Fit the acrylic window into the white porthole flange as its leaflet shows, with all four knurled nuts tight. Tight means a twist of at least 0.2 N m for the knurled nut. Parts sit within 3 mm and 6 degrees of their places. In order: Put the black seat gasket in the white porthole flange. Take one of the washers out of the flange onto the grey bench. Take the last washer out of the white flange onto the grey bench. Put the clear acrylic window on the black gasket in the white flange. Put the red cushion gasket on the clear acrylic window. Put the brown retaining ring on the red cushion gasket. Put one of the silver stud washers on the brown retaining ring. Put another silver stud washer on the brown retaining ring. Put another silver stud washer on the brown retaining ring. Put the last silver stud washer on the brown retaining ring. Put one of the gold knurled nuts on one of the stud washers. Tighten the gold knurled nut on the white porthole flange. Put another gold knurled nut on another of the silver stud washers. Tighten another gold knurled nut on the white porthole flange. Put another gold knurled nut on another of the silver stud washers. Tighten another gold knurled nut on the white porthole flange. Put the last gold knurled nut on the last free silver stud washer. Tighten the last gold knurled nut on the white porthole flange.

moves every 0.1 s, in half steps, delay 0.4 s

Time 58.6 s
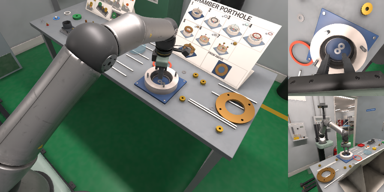C549 R519643404500600504466503406031e471556330

hold
hold
hold
hold
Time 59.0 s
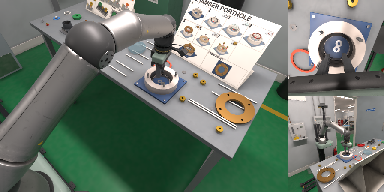C549 R518642404500600500456500410031e470557332

R500502498
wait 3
R498516500
R496532501
R496536501
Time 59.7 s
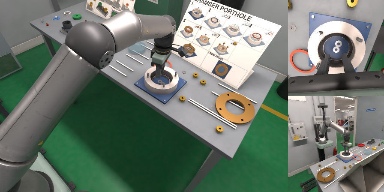C549 R518643404500600500456500410031e470557332

R498530500
R500524500
R500518502
R500514500
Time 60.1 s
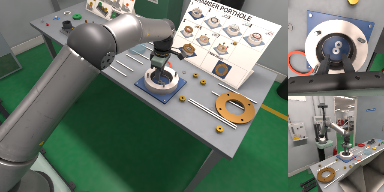C549 R518648404500600500456500410031e471559333

R500510500
R500508500
R500506500
hold
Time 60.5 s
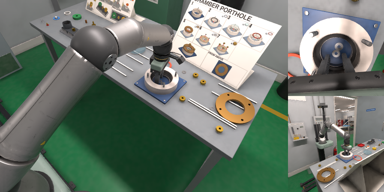C549 R517652404500600500456500410031e471560334

R500504500500500500487
hold
hold
hold
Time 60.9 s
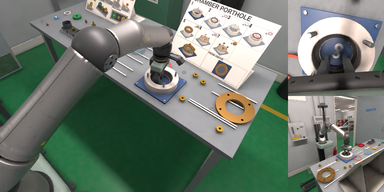C549 R517653404500600500456500410031e472560334

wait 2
R504476499
R502448500
R482434511
R456444526
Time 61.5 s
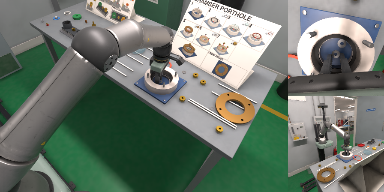C549 R517653404500600500456500410020e472561334

R428468543
R411488551
R404500557
R404500557
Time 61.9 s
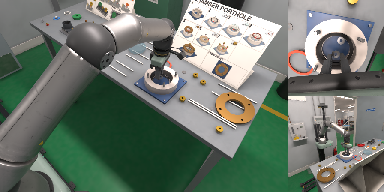C549 R515643406500600500456500410020e468556333

R404500557
R406500556
R404500557
R404502557
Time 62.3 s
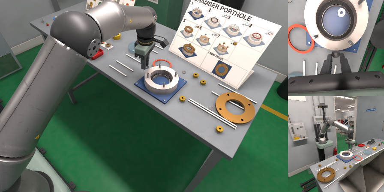C549 R496640418500600500456500410020e459554340

R406500556
R408502554
R417512548
R432524540
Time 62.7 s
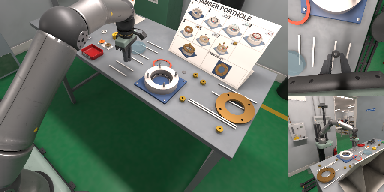C549 R475640430500600500456500410020e450557348

R458538525
R482546511
R494542503502500502500
R498534500
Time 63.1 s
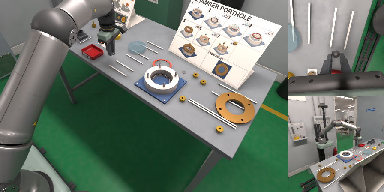C549 R456642442500600500456500410020e442563356

R500524500
R502520500
R500516500
R500512500
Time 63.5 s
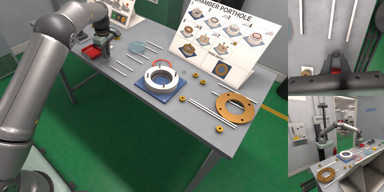C549 R452651444500600501456500410020e441566358

R500510500
R500506500
R500504500
hold
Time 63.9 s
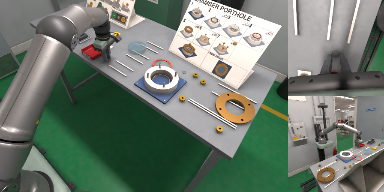C549 R452655445500600501456501410020e441567359

hold
R500502500500500500509
hold
hold
hold
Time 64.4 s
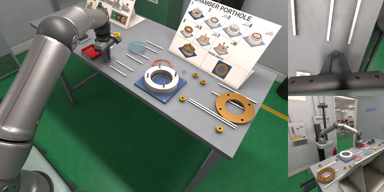C549 R452656444500600501456501410020e442568359

R500488500
R500462500
R506432497500502500500
R514412489500504500500
R537414478500508500505
R562436461500512500500
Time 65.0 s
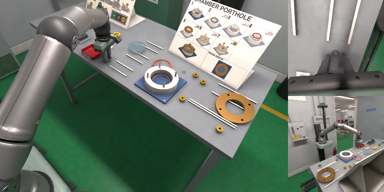C549 R452654444500600500456500410029e441566358

R579466452498516500497
R586486447498518500500
R590498444500520500500
R592500444500520500500
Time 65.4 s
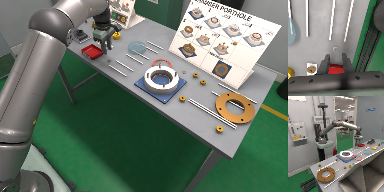C549 R458636441500600501452501412034e444558352

R590500444500518500500
R590502444500518500500
R592500444500520500500
R590500444500520500500
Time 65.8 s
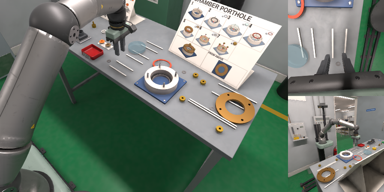C549 R477633428500600501440500420031e451552343

R588500445500518500500
R590500444500518500500
R588504447498518500500
R581512450498518500500
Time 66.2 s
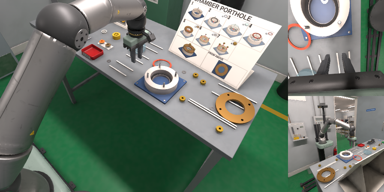C549 R497633416500600501429500430031e459551336

R563524463500514500500
R535536480
R513534492500502498500
hold
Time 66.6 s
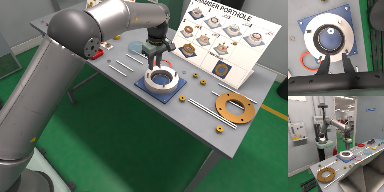C549 R516634403500600500420500440031e466553332

hold
hold
hold
hold
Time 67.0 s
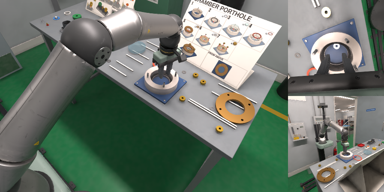C549 R523641399500600500417500445031e469555331

R500512498500508500495
R499524496500514500500
R499532496500512500500
R500534498500508500500
R500532498
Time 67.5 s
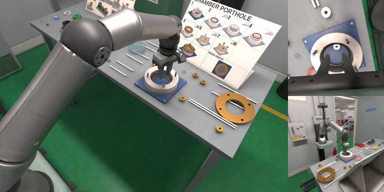C549 R522641399500600500416500445030e469555331

R500526500
R500520500
R500518500
R502514500
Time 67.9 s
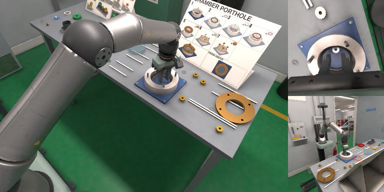C549 R522648398500600500412500452026e470557332

R502510500
R500506500
R500506500
hold
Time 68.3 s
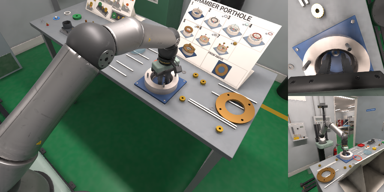C549 R522652398500600500412500452026e470558333

hold
R500504500500500500492
hold
hold
hold
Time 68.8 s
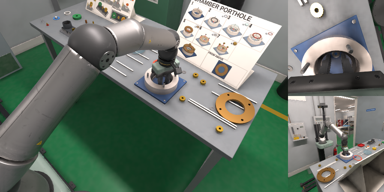C549 R523653398500600500412500452026e471559333

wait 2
R498504502
R497498505
R495474509
R490448514
R472444529
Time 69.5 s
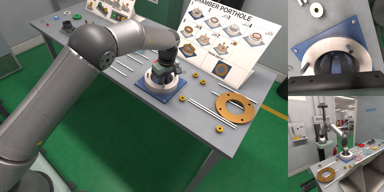C549 R522653398500600500412500452020e471559333

R454458550
R436478568
R427492575
R424500580
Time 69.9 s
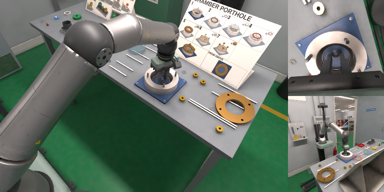C549 R519645402500600500412500452020e468556334

R424502578
R431508572
R441516561
R462530539
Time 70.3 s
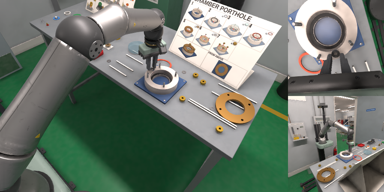C549 R502642421500600500412500452020e461559343

R481538519
R495540509
R498534502
R500526500
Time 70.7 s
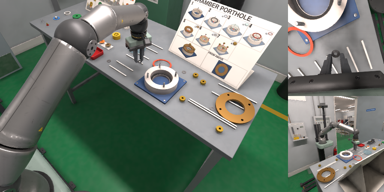C549 R492645432500600500412500452020e456566351

R502518500
R502514500
R500512498
R500510500
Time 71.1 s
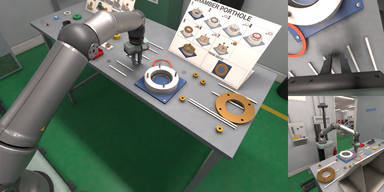C549 R491653433500600500412500452020e456569353

R500506500
R500504500
R500502500
hold
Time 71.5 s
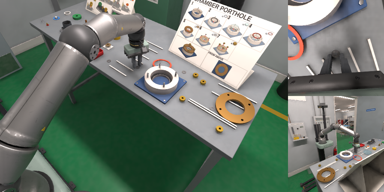C549 R491656433500600500412500452020e456570353

hold
R500502500500500500509
hold
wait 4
R500488500
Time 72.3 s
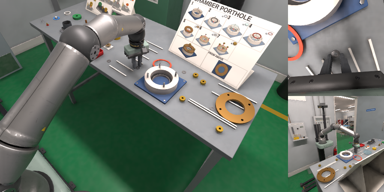C549 R491656433500600500412500452020e457570353

R500462500
R500430502502496500500
R499410506502490500500
R499412518505474495540
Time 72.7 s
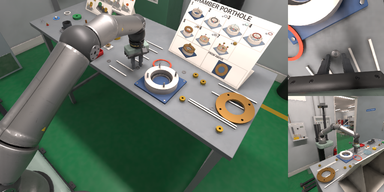C549 R491656433500600500412500452029e456570353

R500430536508448488540
R500456549509430482540
R501482555511424480540
R499496555509422478540
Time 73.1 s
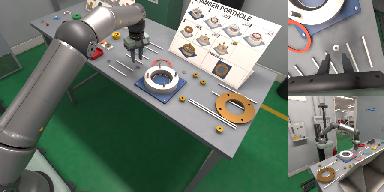C549 R491640434501600502415502447029e455565351

R501498555508422474512
R499500555506422473500
R499498555503422471500
R501498555501424467500
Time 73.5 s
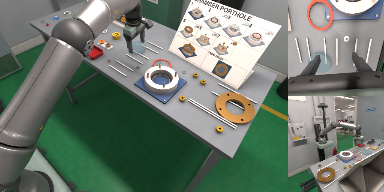C549 R492632444511599512455515412109e453567354

R501498555500426465500
R501498555498430464500
R501500553496434462500
R499504545497446468500
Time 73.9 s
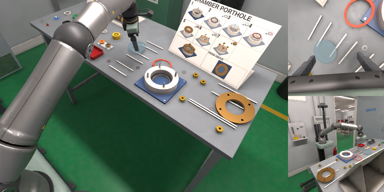C549 R492631456521595524516521403110e451572357

R499514531498466478500
R503518516500482488500
R501510506
hold
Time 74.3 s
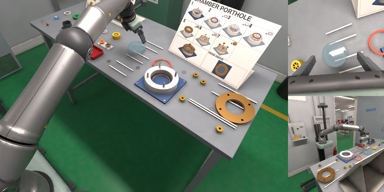C549 R492631468530589534566506425110e449578361

hold
R500500500
R500510500
R498530500500500498500
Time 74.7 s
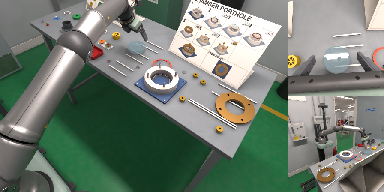C549 R492634471533587538575501434110e449579362

R500544500
R498542500
R500534500
R500530500
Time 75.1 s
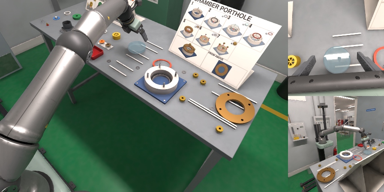C549 R492637471533586538575500434110e449580362

R500524500
R500518500
R500514500
R500512500
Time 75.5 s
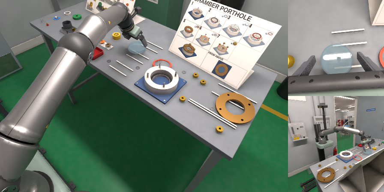C549 R492645471533586538575500434110e449582362

R498508500
R500506500
R500504500
hold
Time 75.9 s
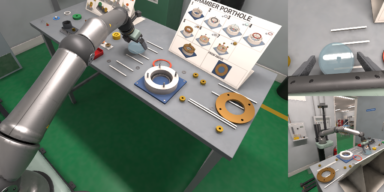C549 R492648471533586538575500434110e449583363

R500500500
R500500500500500500475
hold
hold
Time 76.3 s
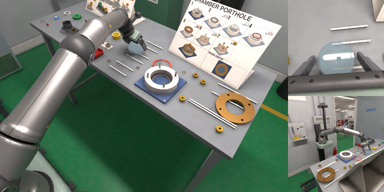C549 R492649471533586538575500434110e449583363

hold
hold
hold
R500474500
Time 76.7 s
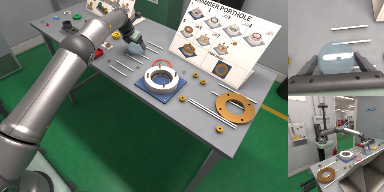C549 R492649471534586538575500434096e449583363

R500444500
R503414493
R507406483500502500500
R519416458500506502500
R529438434498508502500
R538464414498508500500
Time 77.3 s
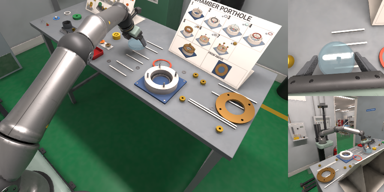C549 R492639471533586538575500434096e449579361

R541488406500510500500
R545498403500512500500
R547498403498510500500
R545500403498510500500
